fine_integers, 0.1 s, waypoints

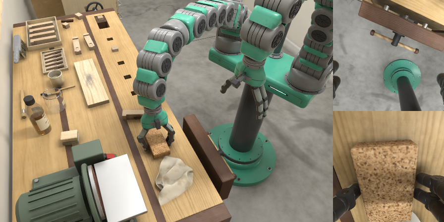R 807 -5 889, 7 19 -98, -91 41 1, 68, tips 0 -44 146, 12 44 146, -12 39 147. L 605 175 1086, 0 0 -100, -8 -100 0, 126, tips 0 75 145, 12 -74 147, -12 -74 147. Camera 1205 427 1670, -50 -48 -72, -70 71 0
80668,-455,88888,-16146,24903,1813,6824,0,-4353,14555,1151,4414,14643,-1151,3947,14696,60521,17547,108608,31393,-1189,2,12610,0,7515,14544,1151,-7410,14652,-1152,-7410,14652

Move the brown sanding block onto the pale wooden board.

80758,-488,88762,-16112,24859,1730,4891,0,-3843,14555,1152,3998,14681,-1151,3445,14696,60531,17545,108602,31393,-1190,1,12610,0,7515,14544,1152,-7410,14652,-1152,-7410,14652
